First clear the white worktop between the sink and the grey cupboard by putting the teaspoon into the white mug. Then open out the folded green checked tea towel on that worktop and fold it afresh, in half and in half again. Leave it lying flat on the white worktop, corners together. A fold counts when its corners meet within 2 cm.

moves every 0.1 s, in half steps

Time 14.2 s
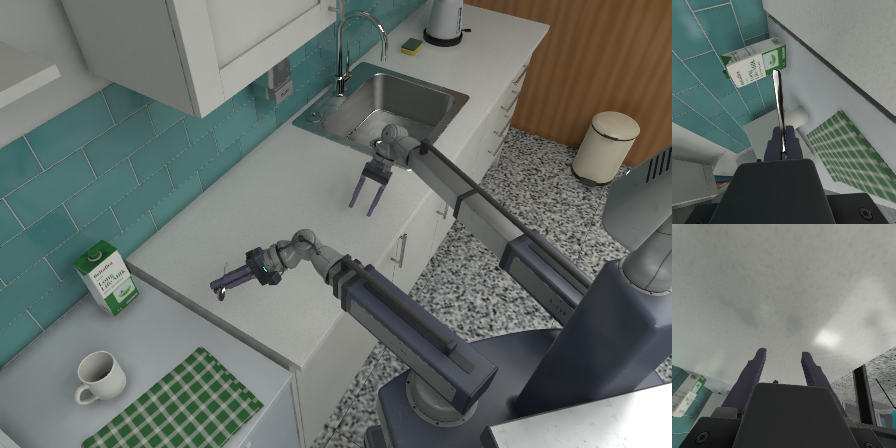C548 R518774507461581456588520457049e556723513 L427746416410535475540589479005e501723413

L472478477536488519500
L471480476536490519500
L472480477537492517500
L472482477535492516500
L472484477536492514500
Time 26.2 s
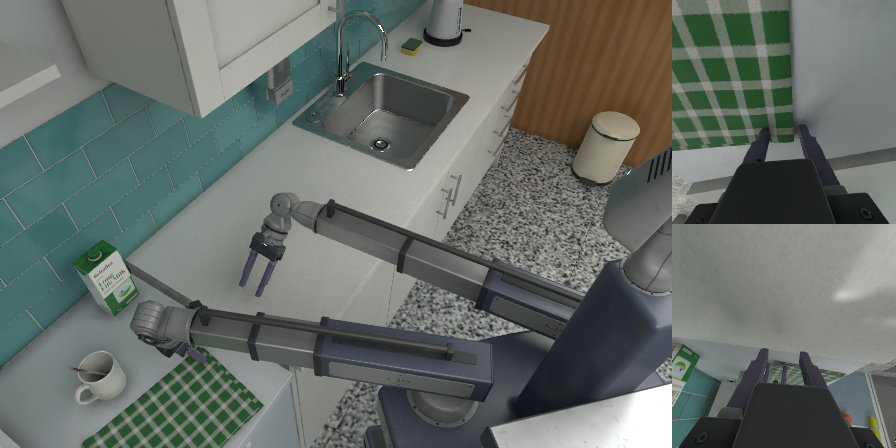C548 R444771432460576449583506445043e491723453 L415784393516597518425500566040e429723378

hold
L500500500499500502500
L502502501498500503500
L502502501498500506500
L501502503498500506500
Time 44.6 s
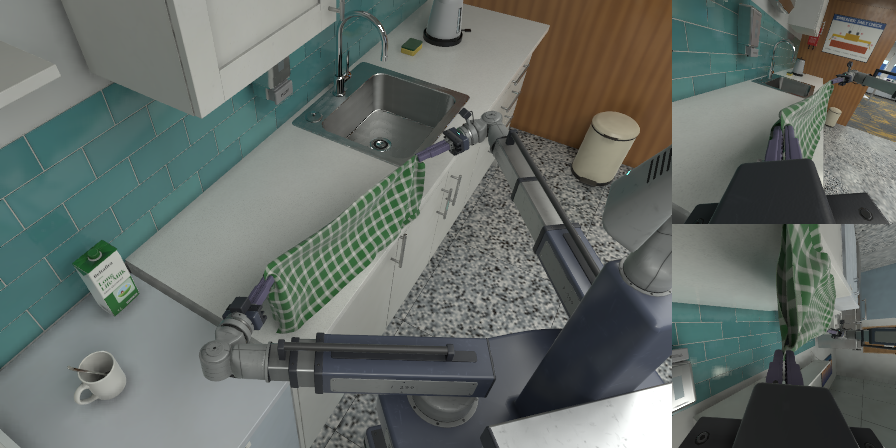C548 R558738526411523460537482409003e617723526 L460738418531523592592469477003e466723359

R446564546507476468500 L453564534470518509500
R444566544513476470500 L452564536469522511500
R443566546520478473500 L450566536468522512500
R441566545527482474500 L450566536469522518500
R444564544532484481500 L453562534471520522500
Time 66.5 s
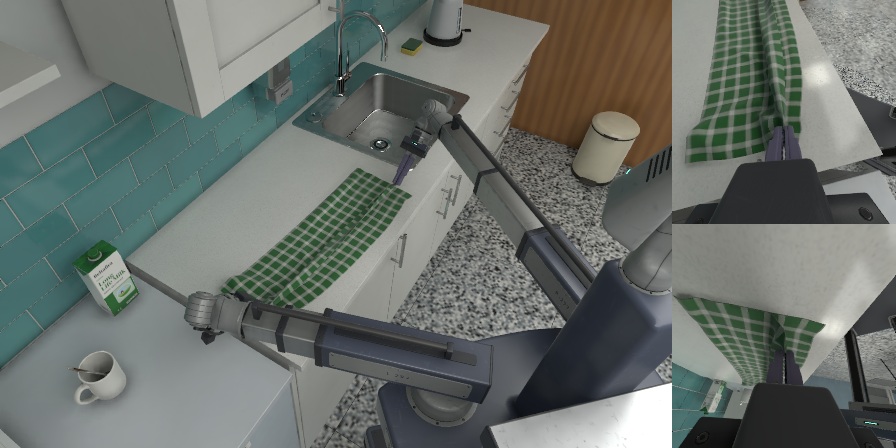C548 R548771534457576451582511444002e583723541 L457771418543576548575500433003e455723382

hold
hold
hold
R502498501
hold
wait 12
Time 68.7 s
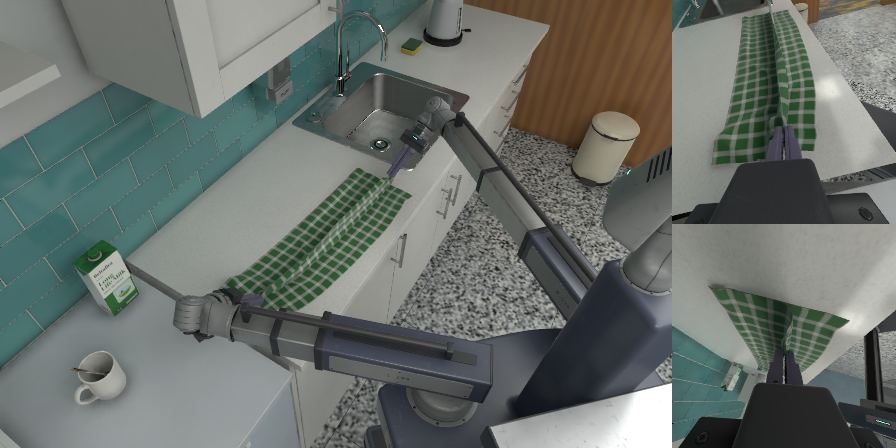C548 R542764539441565452576525440002e586723544 L451764423545565561577507436003e449723380

R468458529510516535500 L465458527531490504500
R473462523517518535500 L473462523531486511500
R473462523521520533500 L473462523529484514500
R471462526523520530500 L469462525529484517500
R471464526524520528500 L468462527527484520500
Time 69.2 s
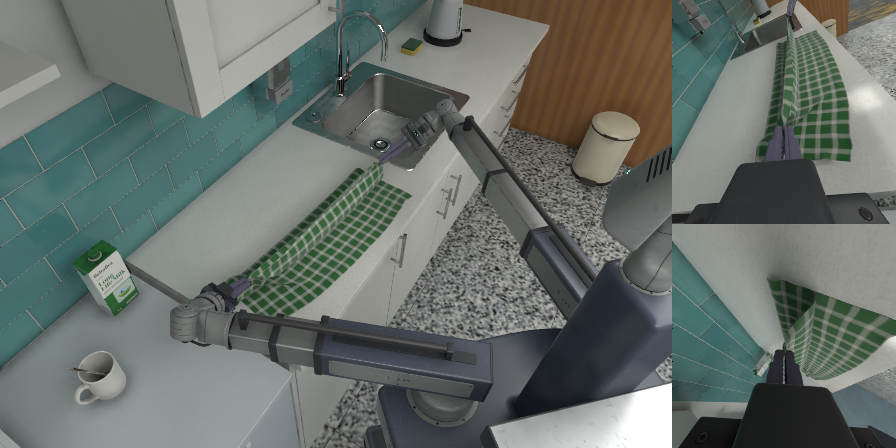C548 R534756546419552472556553436002e592723540 L443756429531552580581530450002e448723375

R471462526526520527500 L468462527527482520500
R471464526528522526500 L469464525524482521500
R470464528531524523500 L469464525523484520500
R466466530531524518500 L465466527519486518500
R455468539529522514500 L452468540516488513500
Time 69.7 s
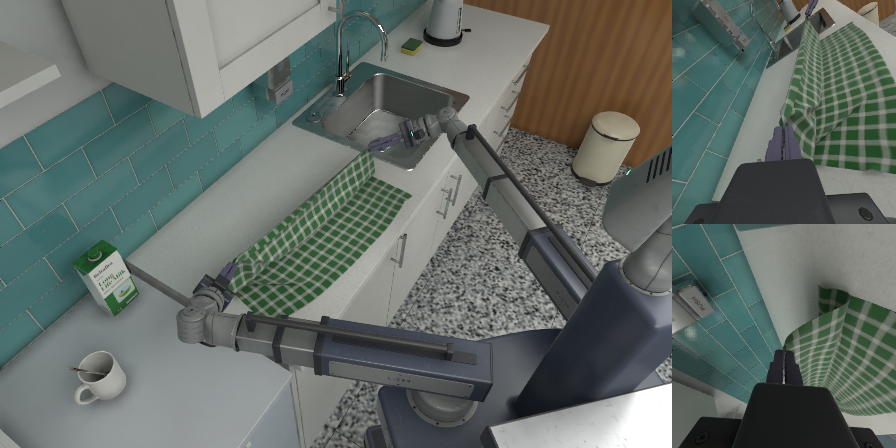C548 R526748552408539499533576444002e592723530 L435748436512539591580551468002e452723374

R442474551527520511500 L438472550512490511500
R432486558526522505500 L430484559507488514500
R432498558527524496500 L429498556501484520500
R442506551528526490500 L441506549497482522500
R453508541530526487500 L449506541493482522500
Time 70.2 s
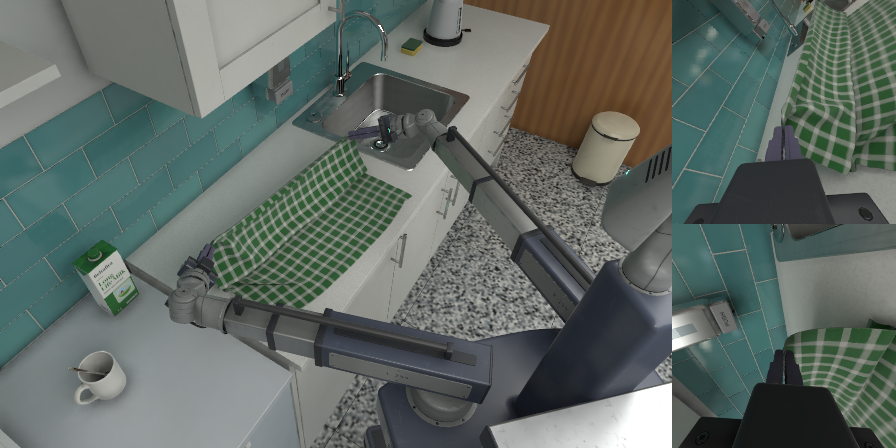C548 R510747566411537525524587458002e578723528 L419747450497537593575563478002e445723384

R457508536530526484500 L457508536493484522500
R458508537529526481500 L455508535492482523500
R452512543528526480500 L449512541489482524500
R445514547524524478500 L442514548487482523500
R435518555521524476500 L433518554486484517500
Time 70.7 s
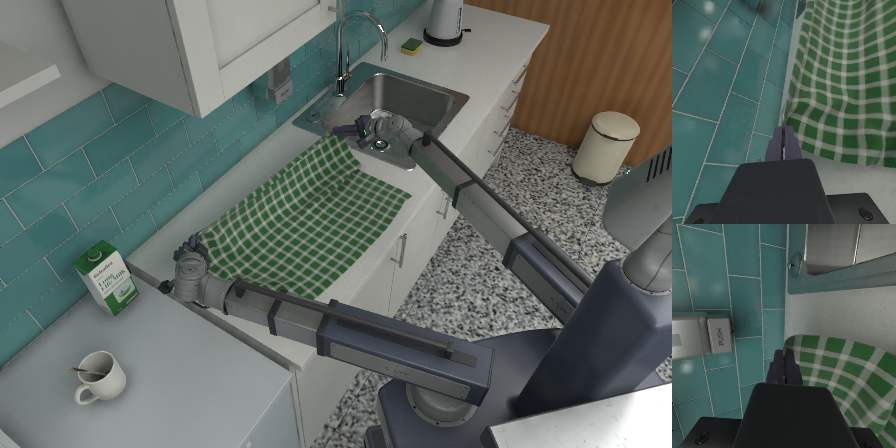C548 R498750576425543551533590473002e559723522 L406750460477543587565574481002e444723395

R429522563518522473500 L427520559484488513500
R424524567514522471500 L421524565482488512500
R425526566510522471500 L421524565479486513500
R440520551509520475500 L438518553482486512500
R462512535508516481500 L461510534487490513500
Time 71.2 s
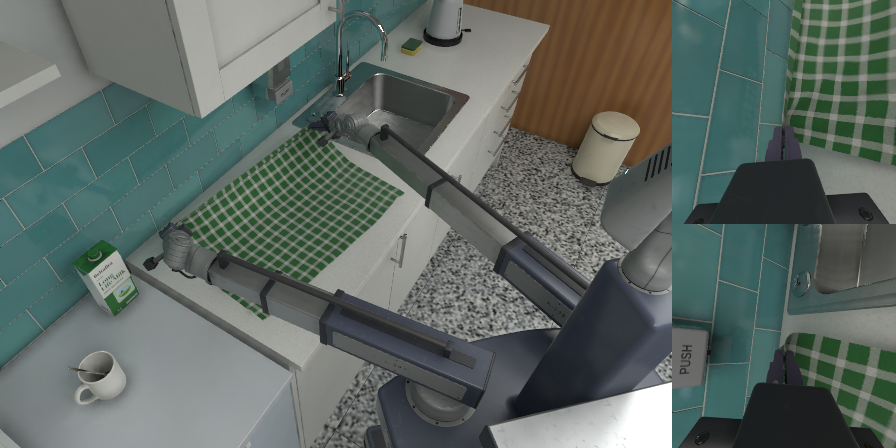C548 R480756591446552566548584474002e530723528 L388756475463552577560577477002e434723415

R486502517505508489500 L484502513
L496496502
L501496498500498500500
hold
R503498499
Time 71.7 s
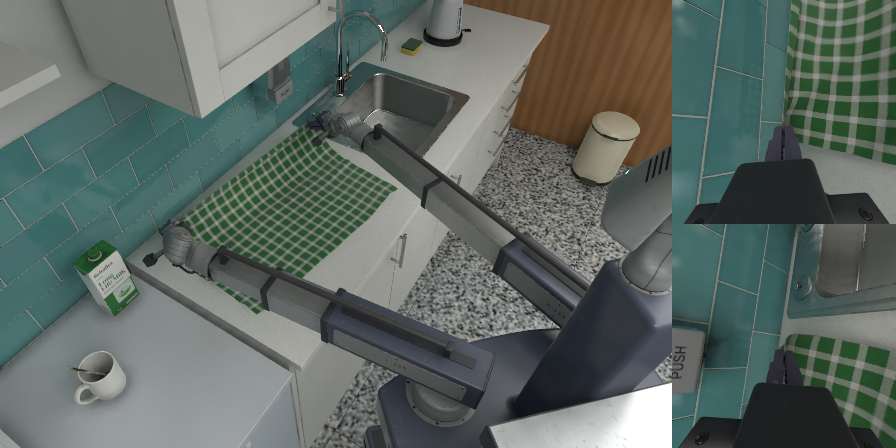C548 R478756592449553568551582474002e525723529 L386757476461553575558578476002e433723418

hold
R503498499 L502496497
R503506499e497508498 L502504497e501508498
R503520499e497524498 L501520498e501524498
R503538499e497540501 L501538498e500540500
R502552501e496548502 L501552498e499548502
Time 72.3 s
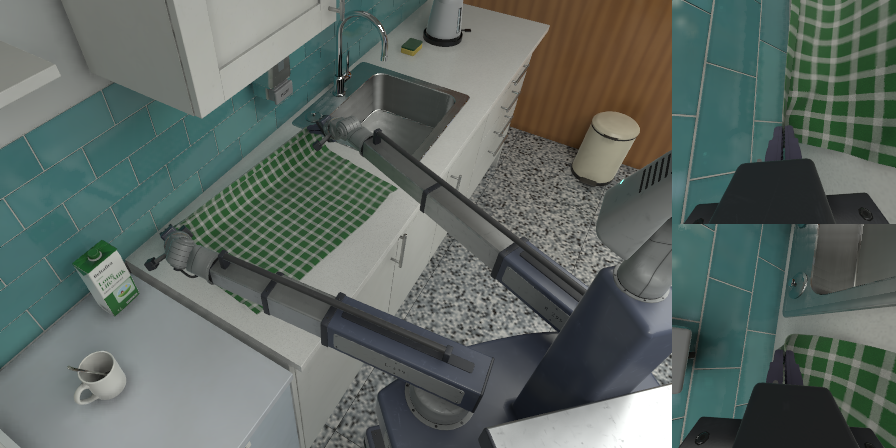C548 R478762592449553568551582474002e525727529 L386762476461553575559577476002e433727418

R504562501e495550504 L503560499e499550504
R504556501e496548502 L503556499e499548504
R504552501e497548501 L503552499e499548502
R503552499e496548499 L502550497e500548500
R503548499e497548498 L501546498e501548498
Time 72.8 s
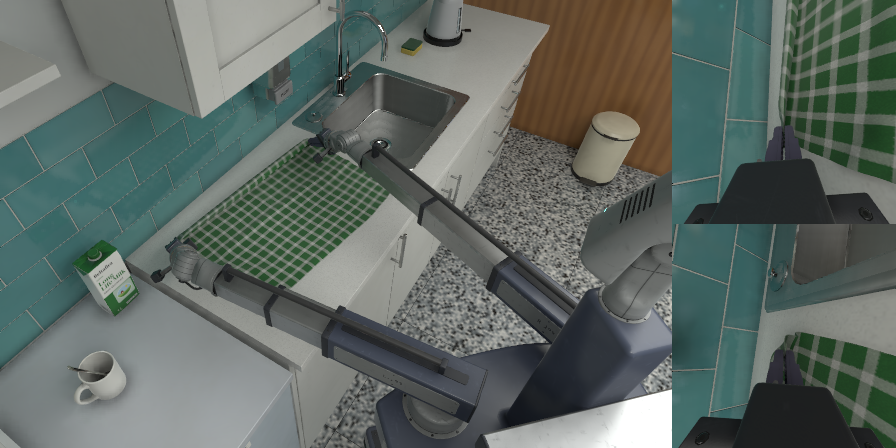C548 R479775592450554567552581473002e525740529 L386775476461554575559577475002e433740418

R503534499e499546494 L501534498e503546495
R503516499
hold
hold
R502496501 L501496498
hold
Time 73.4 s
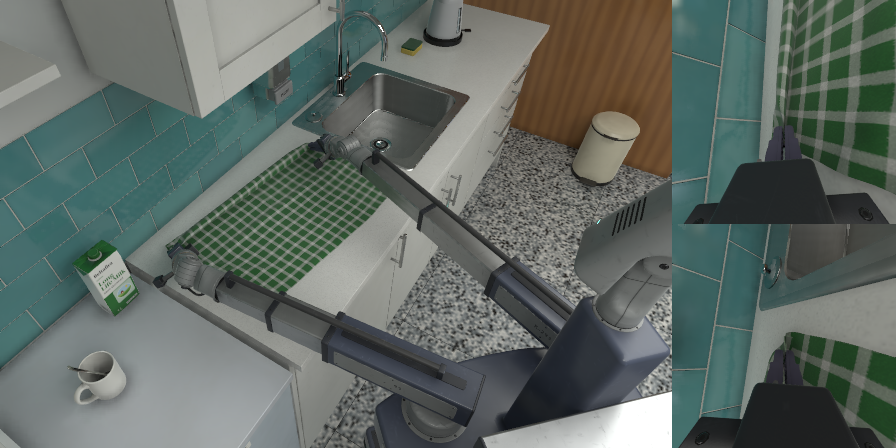C548 R479779592449553568551582474002e526746529 L386779476461553575558578476002e433746418

hold
R498498496500502500500 L494496498497496508500
R491498492 L484496499493494514500
R484498487499502502500 L472496498488490521500
R482496488498502503500 L465496498483488525500
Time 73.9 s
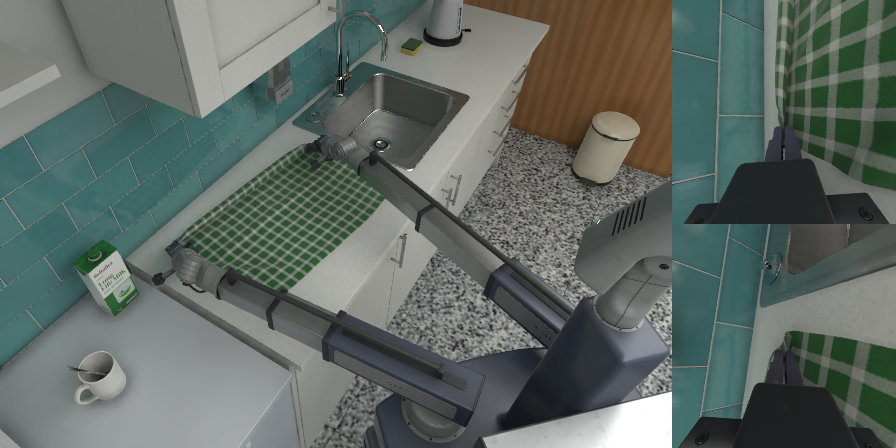C548 R476779590450553568550582473002e523746528 L382779476453553571552581474002e434746420

R480496487497502505500 L464496500481486526500
R480496487497500505500 L464496500481484526500
R479498484497500505500 L462496499479484524500
R479498484497500505500 L462496499477484523500
R479496484497502505500 L462496499476484522500
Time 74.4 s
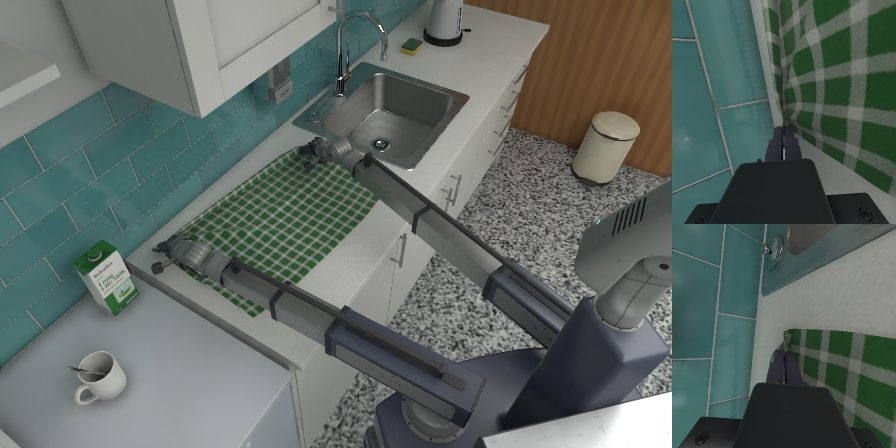C548 R470779587448553567546583470002e519746525 L373779476434553554539585464002e435746429

R482496488 L462496499475486519500
R484496487498500503500 L467494499477488516500
R488496489498500503500 L472494498481488514500
R492496490 L482494498486492510500
R494496494499500502500 L489496498490494508500
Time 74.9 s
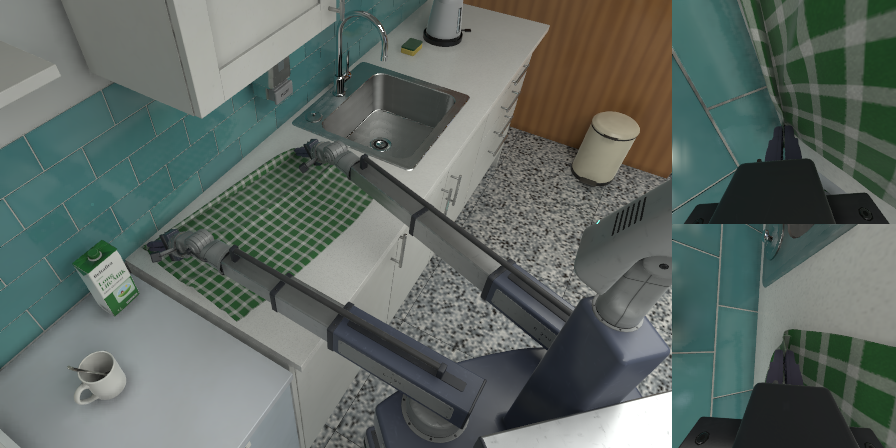C548 R467779584446553566544584469002e516746523 L366779477424552539533582454002e434746438

L494496498
R501496498
hold
R503496499500502500500
hold
hold
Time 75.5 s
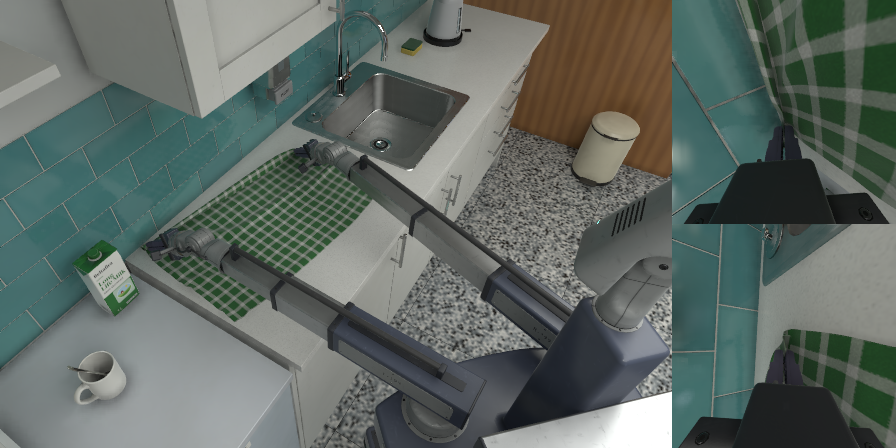C548 R466779584446552566544584469002e516746523 L365779477423552538532582453002e434746439

hold
R512494496499498504500 L513494492507504497500
R526490491496494509500 L526490486516508494500
R543484483493490517500 L542484477526514491500
R553482478491488521500 L553480475531518489500
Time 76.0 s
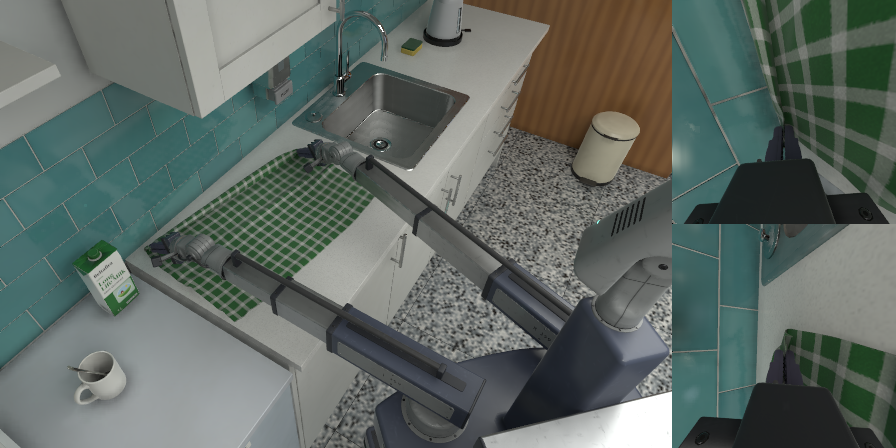C548 R470778582441551563540586468002e522746523 L369778475427551546533585459002e436746432

R561480473487486523500 L560478471533520486500
R565478471486484524500 L565478471533520483500
R569476469482482527500 L569476469534520482500
R572474468481480528500 L573474467532520481500
R571472466480480527500 L575470466532520481500
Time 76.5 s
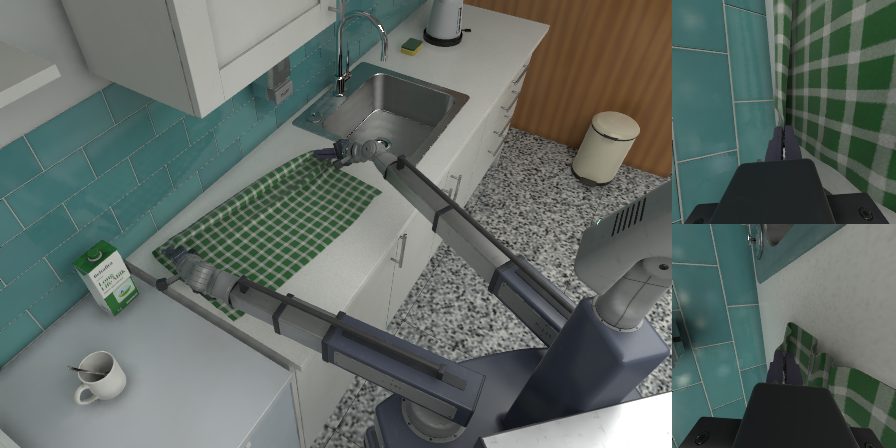C548 R485774575424544548527588461002e546746524 L384774467443544570541588477002e442746413

R568470466478482526500 L572470468530520479500
R563472467479484524500 L566470469528520476500
R559472469478486522500 L560472471528520473500
R555472472478486522500 L556472470525520473500
R552472472476486522500 L555472472525520473500
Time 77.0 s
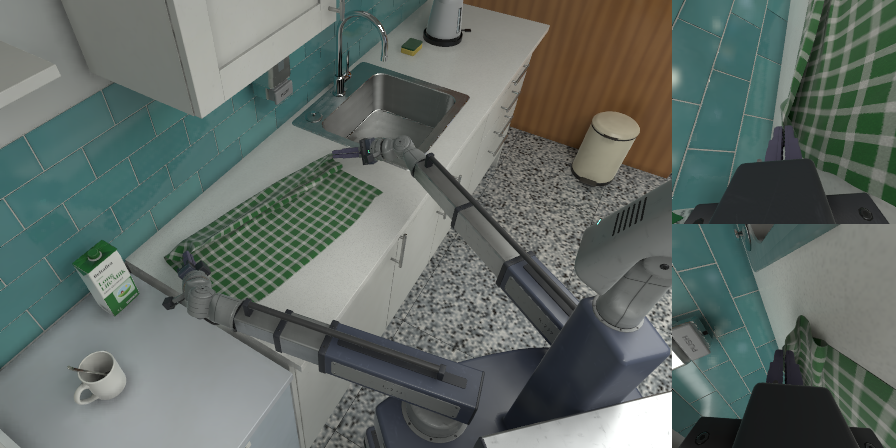C548 R500768567411535530516584448002e566746526 L400768460464535587556582490002e446746397

R552472472474486521500 L555470472523522472500
R553472471472484520500 L555470472523522469500
R556470470471482519500 L557470468520522470500
R557468468468482519500 L560468468518520469500
R558466467466482518500 L563466467517520471500
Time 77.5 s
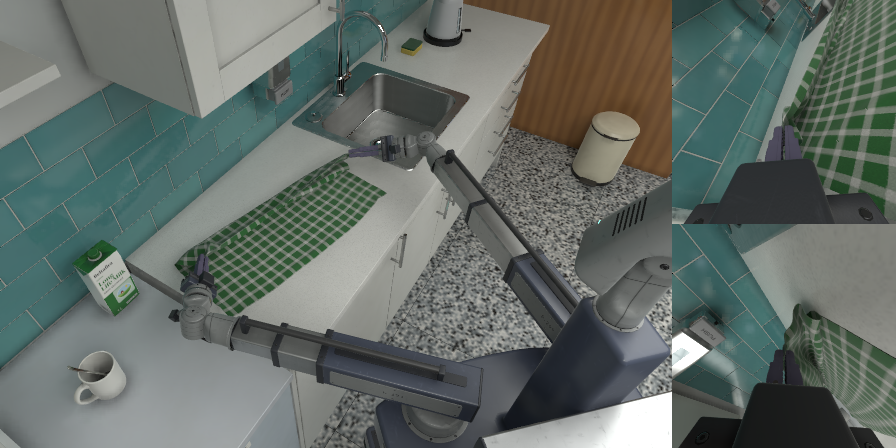C548 R513761560404525510511571431002e582746530 L413761452488524596573568492002e445746386

R561466466467482517500 L564464468517520471500
R563464467467482517500 L565464467516520469500
R564464468466482516500 L564462468516520469500
R564462468464482514500 L564462468516522469500
R564460468464482514500 L566460469514522468500
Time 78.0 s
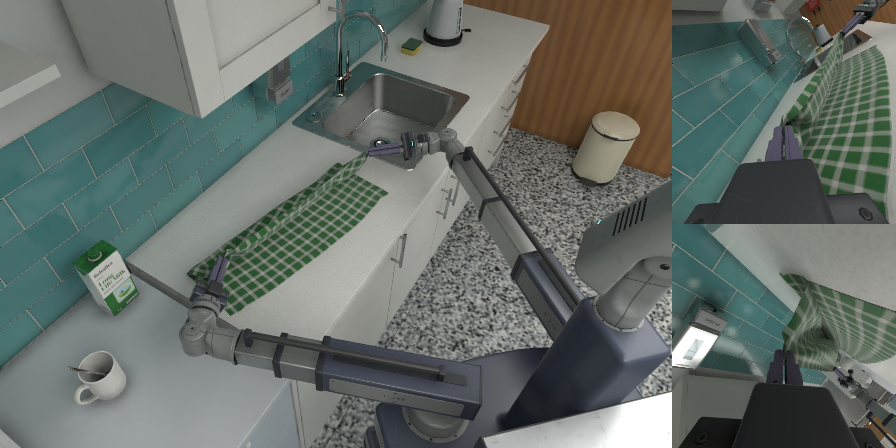C548 R528753552401512490515550415002e596746534 L429753444509511599587548487002e448746378

R565458471468484515500 L566458469514522468500
R568456471471488514500 L569456469512522467500
R569456472474492514500 L569456472512524467500
R568456471476494515500 L569456472511524469500
R571454473477496516500 L569454472511524469500
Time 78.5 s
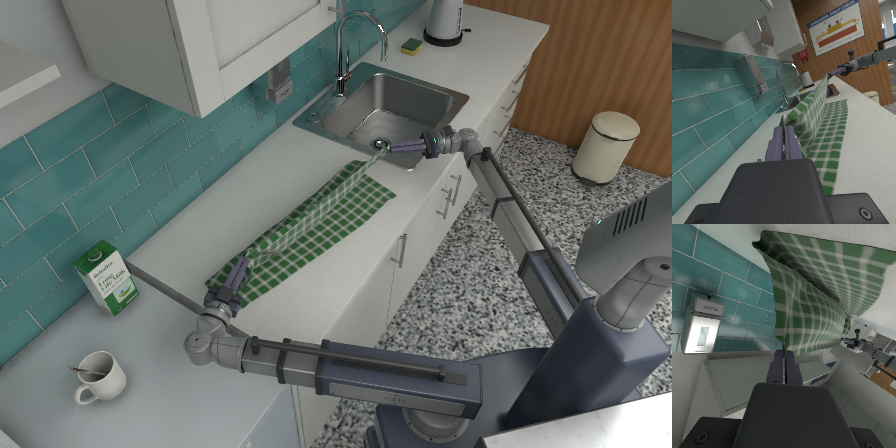C548 R544743545402496479518530406002e610746533 L445744437529496596593525473002e452746373

R572454471479496517500 L572452471509524468500
R578452473479498517500 L578450473509526468500
R582452478479498517500 L583450476509526468500
R592454489479496517500 L592452484508528469500
R598458500480496516500 L599456496506530473500
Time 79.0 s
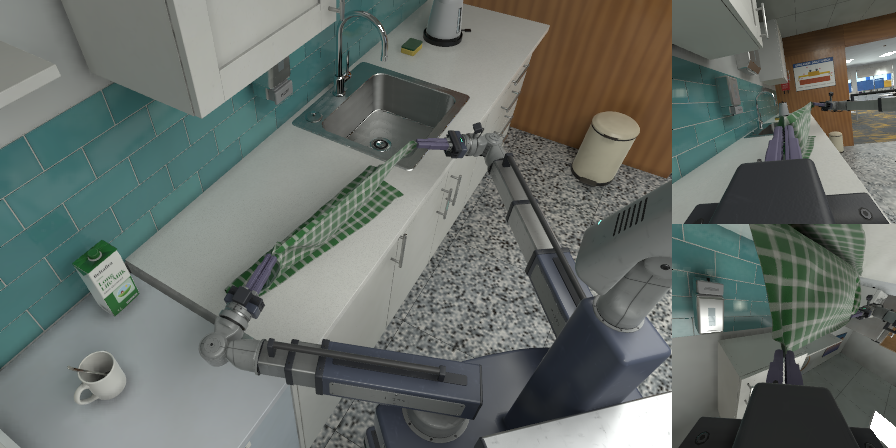C548 R563733538405479479518516403002e625746527 L465733431545479587589503455003e462746373

R604462517483498515500 L609462513506532477500
R610468530487500513500 L614468523505530482500
R609472541492502512500 L616472532504530486500
R609476546495506511500 L613476536503530488500
R606478546498510511500 L612478538502532487500
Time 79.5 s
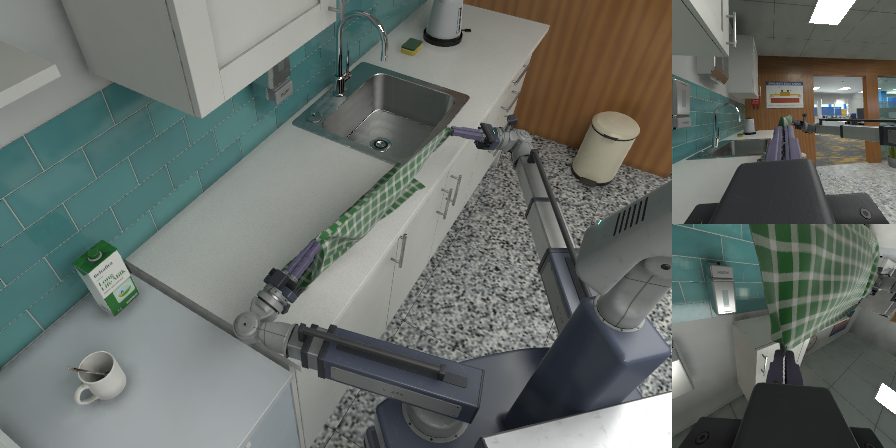C548 R589726545407468482517508402002e646746532 L492726437562468572574493433002e477746384

R603482544499512509500 L610482537497534486500
R595484542502512508500 L603486533494536487500
R592488539503514507500 L600488530493538488500
R592490539504514505500 L601492529492538490500
R598494541505516503500 L610494530491540492500
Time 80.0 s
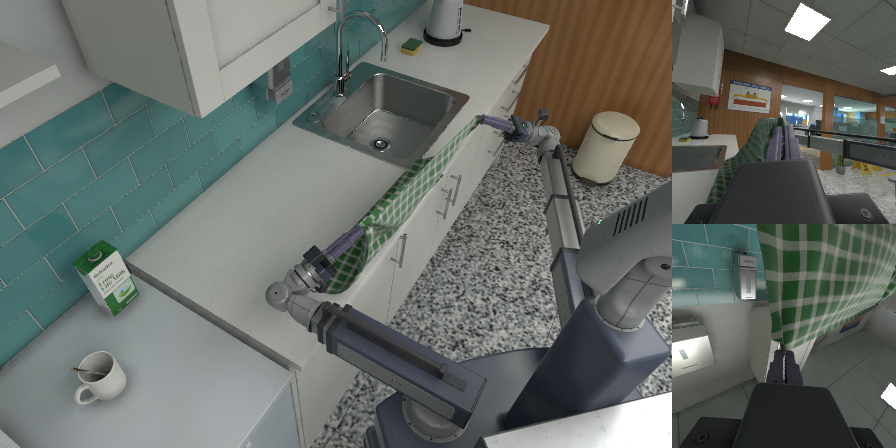C548 R613723555408463491506510401002e666746536 L518723445577463552549483415002e491746399

R599496542505516503500 L614496530492538494500
R602496542504516501500 L614498530492538497500
R602498542504516501500 L614500530494536498500
R600500540506516499500 L615502529493534500500
R596512540503512495500 L614514528492530504500
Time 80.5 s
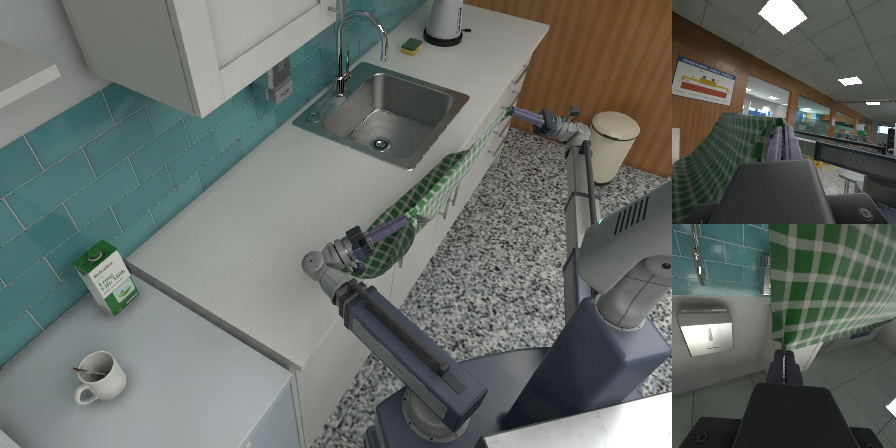C548 R637723566407463501493515401002e688745541 L546723453589464528520476405002e507745416

R590526538501508488500 L608528526492528512500
R568548528501504477500 L579550519493518524500
R541568518502504465500 L551572510494510534500
R517582507503504459500 L523586501494504542500
R506586502506502458500 L511588498493502543500
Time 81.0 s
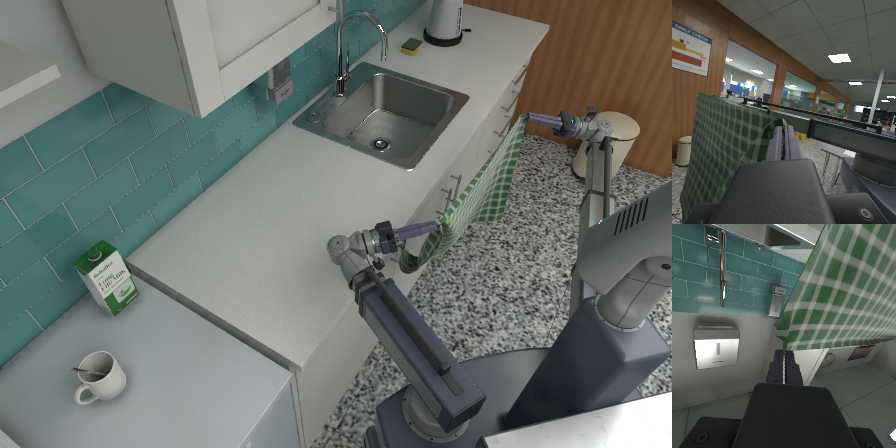C548 R652735572402482504492518402002e705746545 L564736457597484517512472405002e516746424

R497588501509502458500 L499590497491500542500
R490586501513500458500 L492586497488500540500
R482584498517500461500 L485584497486500539500
R477582499518498462500 L481582497486500536500
R475578498518496462500 L477580494486498536500
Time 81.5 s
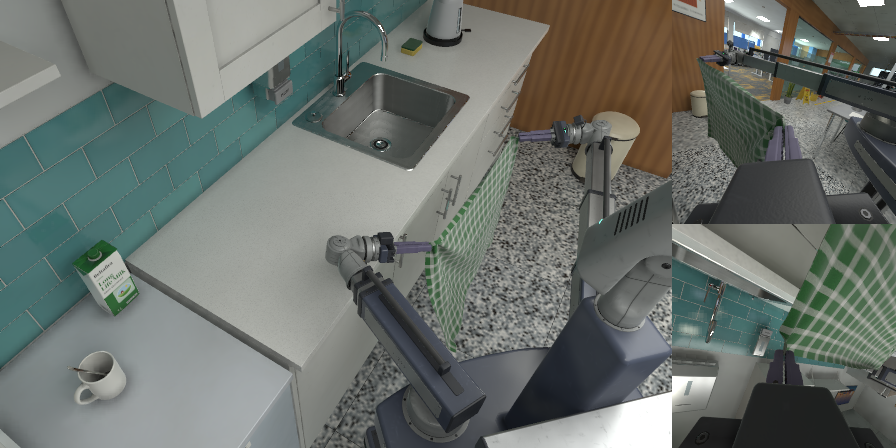C548 R650756572401516505500530405002e703746545 L562756456597517517522468408002e515746424

R477576499517494463500 L477576494487496534500
R481562499514494468500 L482562495490494529500
R486548500508496477500 L486546496494494523500
R491526499504498486500 L491526496497496512500
L496510499498498506500
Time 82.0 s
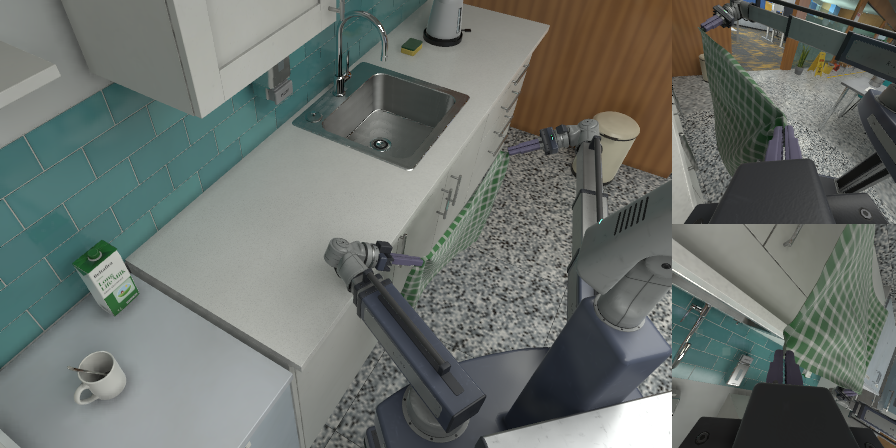C548 R646769572407538503512538408002e696746546 L559770455590539519532467411002e515746422

L498502499
hold
hold
hold
hold
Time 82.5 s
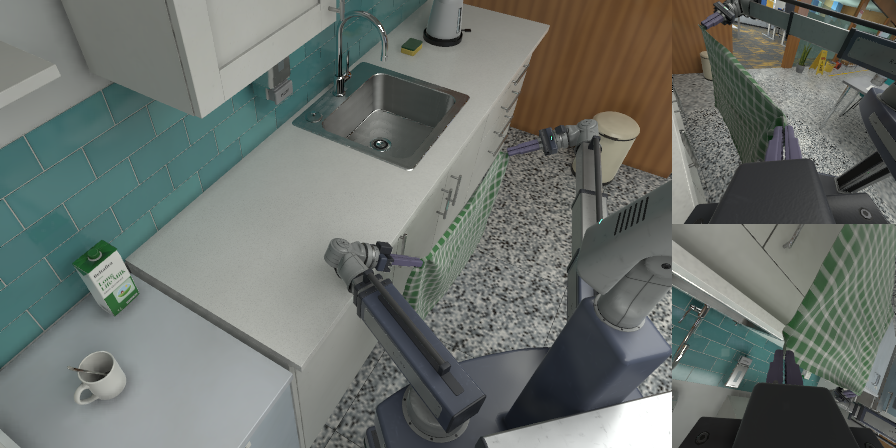C548 R645770572408538503513538408002e695746546 L558770455590539519533467412002e515746422

hold
hold
hold
hold
hold
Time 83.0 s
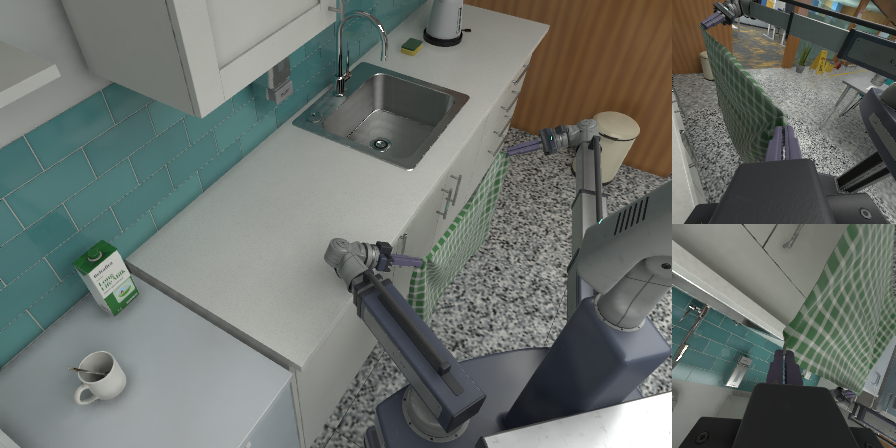C548 R645770572408538503512538408002e695746546 L558770455590539519533467412002e515746422

hold
hold
hold
hold
hold
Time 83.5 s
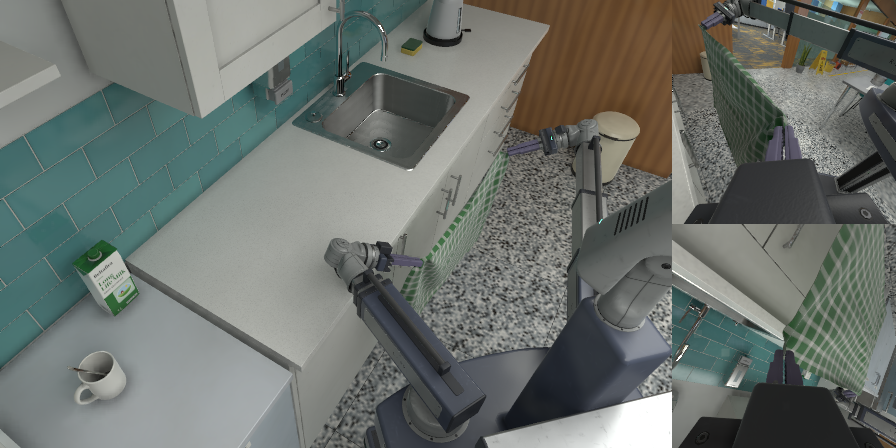C548 R645770572408538503512538408002e695746546 L558770455590539519533467412002e515746422

hold
hold
hold
hold
hold
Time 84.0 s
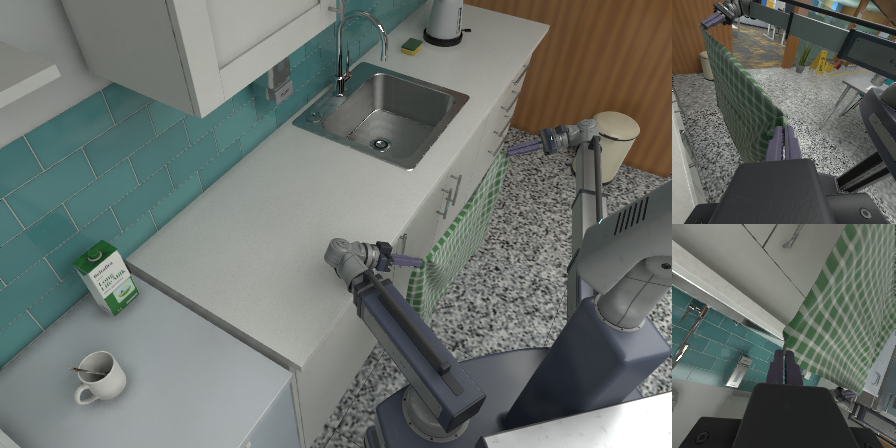C548 R645770572408538503512538408002e695746546 L558770455590539519533467412002e515746422

hold
hold
hold
hold
hold
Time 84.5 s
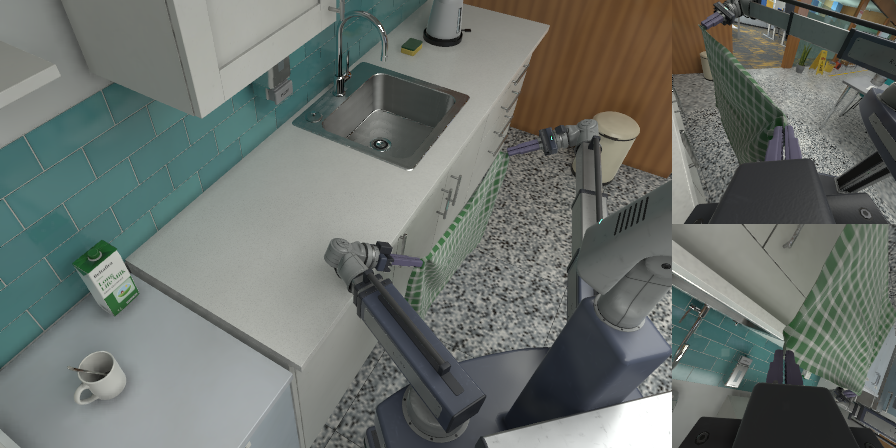C548 R645770572408538503512538408002e695746546 L558770455590539519533467412002e515746422

hold
hold
hold
hold
hold
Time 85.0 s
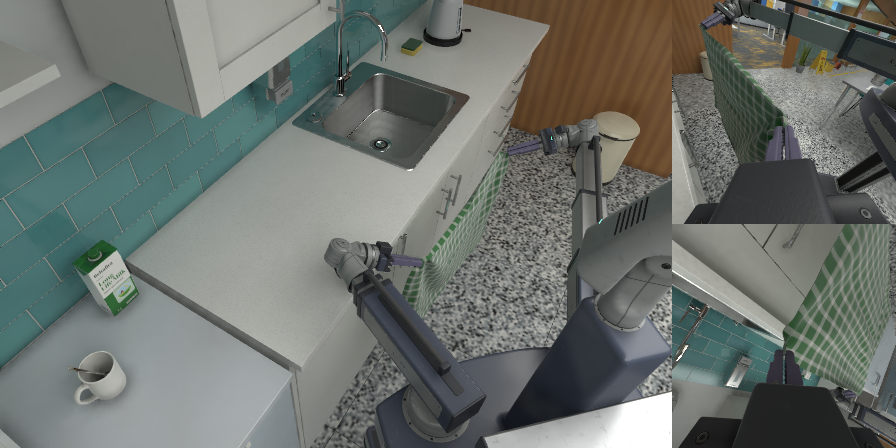C548 R645770572408538503512538408002e695746546 L558770455590539519533467412002e515746422

hold
hold
hold
hold
hold
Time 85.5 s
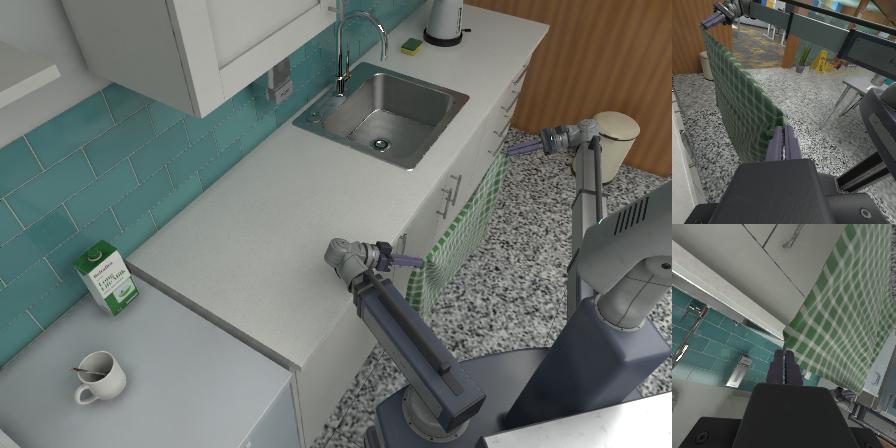C548 R645770572408538503512538408002e695746546 L558770455590539519533467412002e515746422

hold
hold
hold
hold
hold
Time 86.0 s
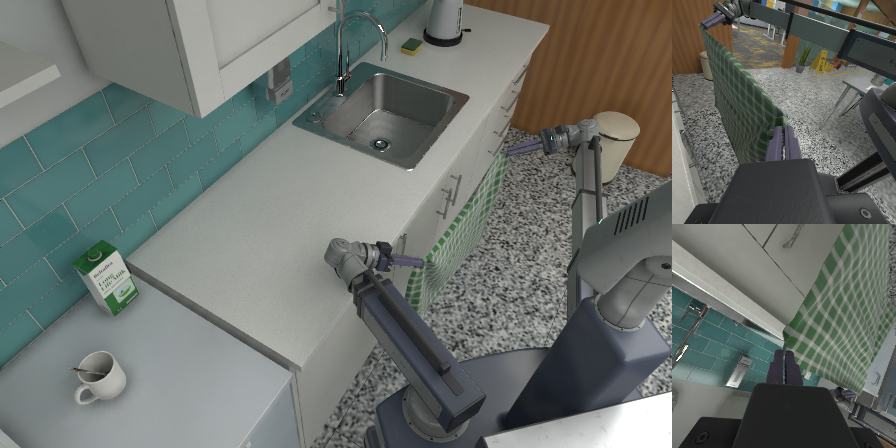C548 R645770572408538503512538408002e695746546 L558770455590539519533467412002e515746422

hold
hold
hold
hold
hold
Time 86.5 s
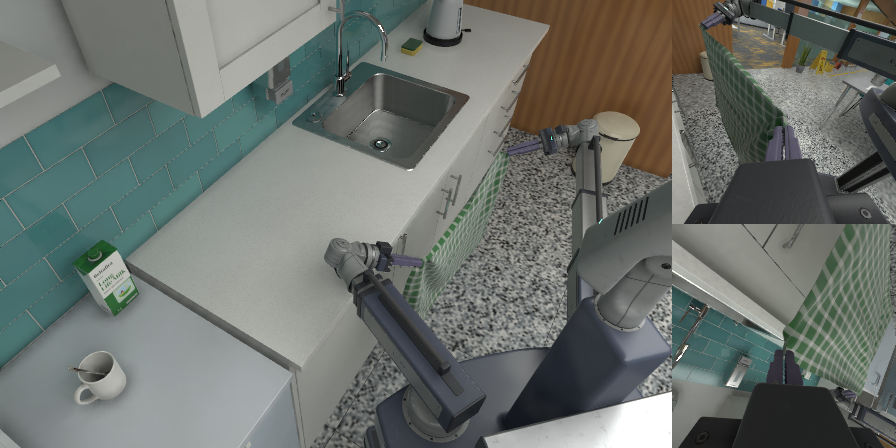C548 R645770572408538503512538408002e695746546 L558770455590539519533467412002e515746422

hold
hold
hold
hold
hold
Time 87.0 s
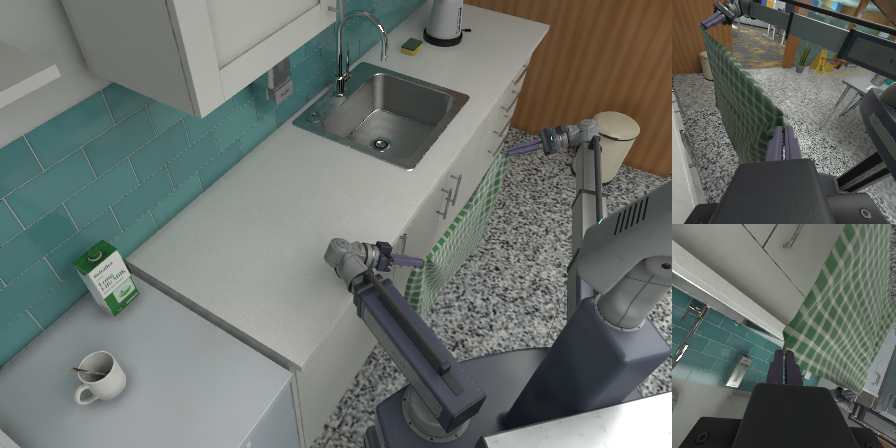C548 R645770572408538503512538408002e695746546 L558770455590539519533467412002e515746422

hold
hold
hold
hold
hold
hold
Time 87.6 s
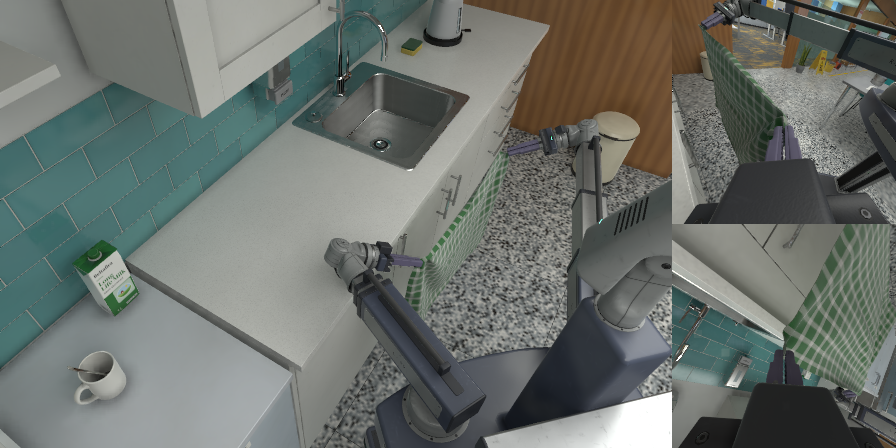C548 R645770572408538503512538408002e695746546 L558770455590539519533467412002e515746422

hold
hold
hold
hold
hold
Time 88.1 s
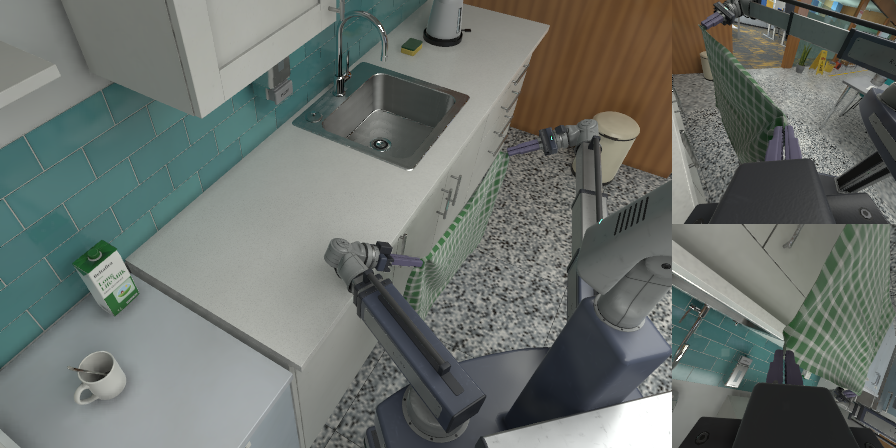C548 R645770572408538503512538408002e695746546 L558770455590539519533467412002e515746422

hold
hold
R477498492503494499500 L472498496500494500500
R451498484507490500500 L442496490501488498500
R420498473514488500500 L407494484503480499500
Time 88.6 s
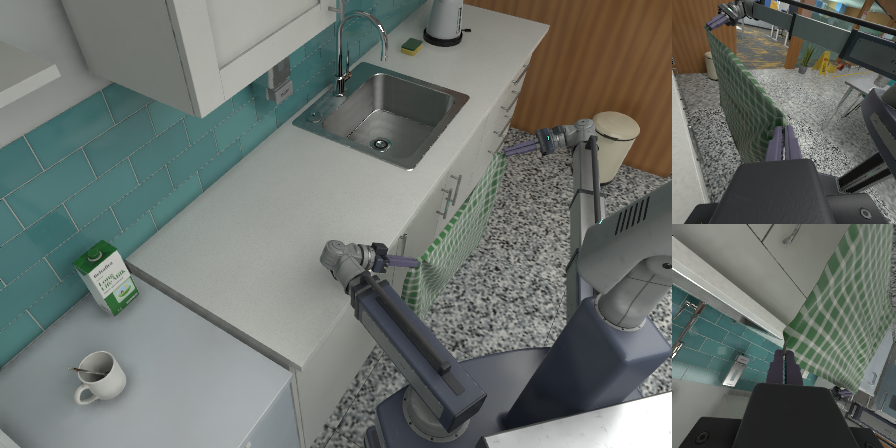C548 R643770571408538501515539409002e692746546 L555770455589539521535467412002e512746420

R407498467522488500500 L390494477507474500500
R397498460519484501500 L382496472511472502500
R397500456512480501500 L382498467512472503500
R398500451498476499500 L384498461514472507500
R398500447491474499500 L386498455516474508500
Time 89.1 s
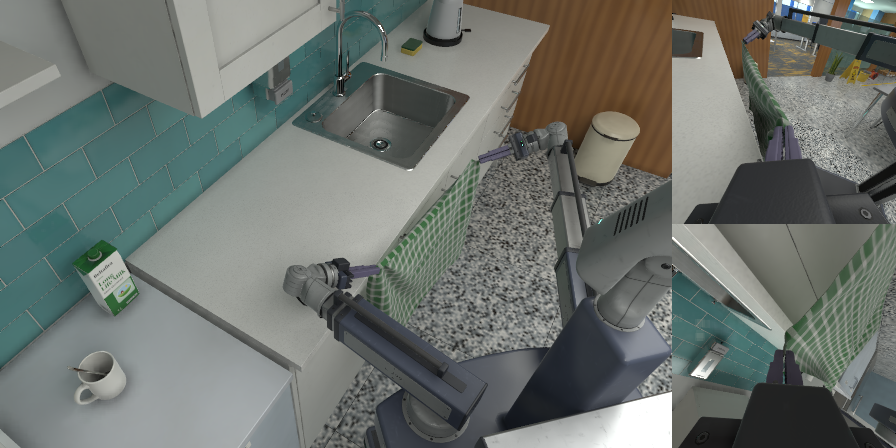C548 R617770561408539491528549417002e670746542 L526769448581538545556475421002e495746404

R398500444491474499500 L388500452518474512500
R401500444497478498500 L388500452519474515500
R400502441498480499500 L389500450519474518500
R400502441497482498500 L391500447520474521500
R398502440494484498500 L392500442521474523500
